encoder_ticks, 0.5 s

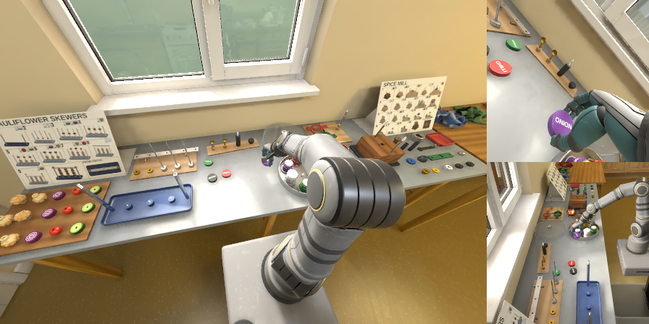R joints 59 2 45 126 28 20 -41, 462 -58 99, -1 0 -100, 100 6 -1, 38, tips 12 13 104, 18 64 105, 3 63 105. Torso joints 446. Base. Camera 16 143 636, 64 -13 -75, -20 -98 0
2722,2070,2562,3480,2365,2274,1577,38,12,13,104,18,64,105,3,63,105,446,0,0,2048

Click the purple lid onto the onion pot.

2917,2237,2578,3317,2376,2466,1214,24,15,39,97,17,48,101,3,54,103,447,0,0,2048
